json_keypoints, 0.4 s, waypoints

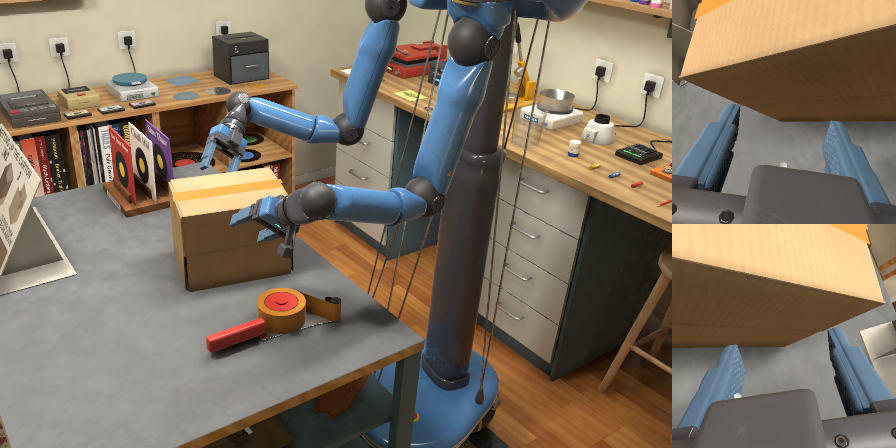R 578 -149 183, 48 67 -56, 77 -1 64, 70. L 584 169 181, 46 -69 -56, -76 2 -65, 70. Base. Camera 951 1481 931, -35 -80 -48, -92 39 3
{"right": {"points": [520.4, -230.0, 250.1, 544.2, -148.7, 154.1, 612.8, -150.0, 211.8]}, "left": {"points": [529.4, 251.6, 248.4, 550.1, 169.4, 152.3, 618.5, 167.8, 210.3]}, "base": [0.0, 0.0, 0.000]}

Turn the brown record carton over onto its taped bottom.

{"right": {"points": [521.0, -199.1, 225.2, 544.5, -117.8, 129.0, 613.2, -119.0, 186.6]}, "left": {"points": [528.4, 220.9, 224.8, 548.9, 138.7, 128.6, 617.4, 137.0, 186.5]}, "base": [0.0, 0.1, 0.000]}
